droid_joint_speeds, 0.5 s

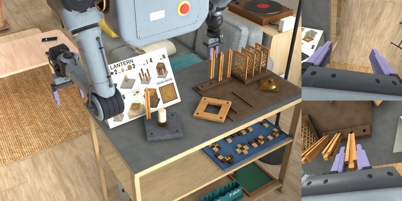R joints 48 69 -91 78 -46 -6 96, 358 -532 1019, 1 0 -100, -2 100 0, 25. L joints -27 -2 6 127 4 -100 -10, 275 279 1110, 0 0 -100, 0 100 0, 94. Torso joints 760. Base. Camera -990 533 1966, 72 -36 -59, -48 -87 -5

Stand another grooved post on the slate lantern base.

[-0.08, 0.23, -0.01, 0.68, 0.03, -0.32, 0.00, 1.00, 0.00, 0.00, 0.00, 0.00, 0.00, 0.00, 0.00, 0.00, 0.000, 0.000, 0.000, 0.000]
